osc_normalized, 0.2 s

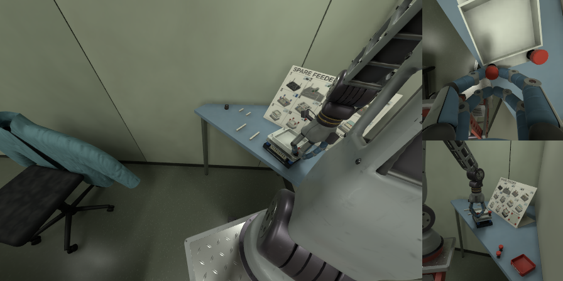R 515 -261 113, 0 0 -100, -7 -100 0, 19, tips 18 -18 146, 18 17 147, -18 6 143, -18 -6 142. Base. Camera 307 166 527, 66 -21 -73, -30 -95 0

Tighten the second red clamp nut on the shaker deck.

[0.013, 0.041, 0.006, 0.002, 0.001, -0.656, 0.93, 0.000, 0.000, 0.000, 0.000, 0.000, 0.000, 0.000, 0.000, 0.000, 0.000, 0.000, 0.000, 0.000, 0.000, 0.000]
